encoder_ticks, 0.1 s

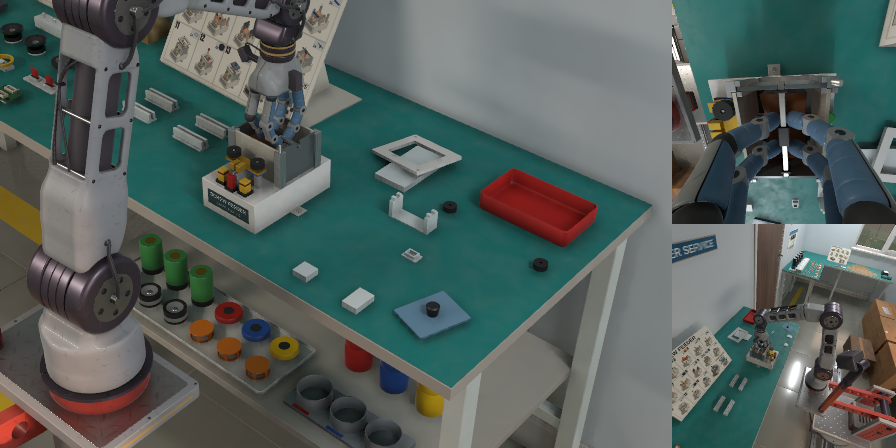R joints -3 9 106 2 67 5, 767 32 125, -4 2 -100, 100 -4 -4, 5, tips 18 -11 146, 18 10 147, -18 11 146, -18 -10 146. Torso joints 155. Base. Camera -389 -1053 1100, 62 51 -59, 64 -76 2
2011,2146,3260,2066,2810,2101,5,18,-11,146,18,10,147,-18,11,146,-18,-10,146,155,0,0,2048

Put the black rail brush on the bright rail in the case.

2011,2146,3260,2066,2810,2101,9,18,-13,146,18,12,147,-18,13,145,-18,-13,146,156,0,0,2048
